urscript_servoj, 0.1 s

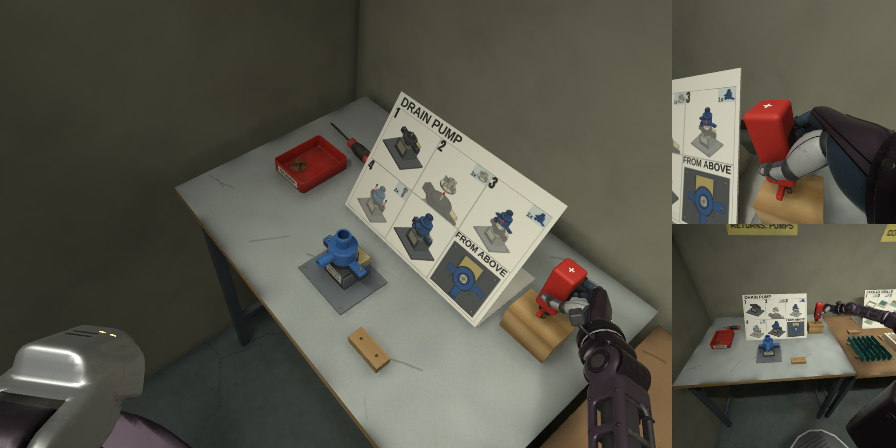R joints 72 55 -80 68 110 -19 29, 679 -275 160, 37 71 -60, 92 -37 13, 39, tips 20 14 106, 17 66 106, 3 65 107, -11 66 103, -23 85 88. Torso joints 680. Base. Camera 85 -197 891, 54 35 -77, 54 -84 0
servoj([1.2649, 0.9556, -1.3892, 1.1834, 1.9125, -0.3243, 0.5143])
rq_move(132)
set_thumb([0.020, 0.014, 0.106])
set_index([0.017, 0.066, 0.106])
set_middle([0.003, 0.065, 0.107])
set_ring([-0.011, 0.066, 0.103])
set_little([-0.023, 0.085, 0.088])
set_torso([0.680])
set_base([0.000, 0.000, 0.0000])

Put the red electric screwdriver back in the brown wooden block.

servoj([1.2701, 0.9589, -1.3927, 1.1877, 1.9082, -0.3263, 0.5218])
rq_move(108)
set_thumb([0.020, 0.010, 0.106])
set_index([0.017, 0.071, 0.106])
set_middle([0.003, 0.070, 0.107])
set_ring([-0.011, 0.072, 0.103])
set_little([-0.023, 0.086, 0.087])
set_base([0.000, 0.000, -0.0001])
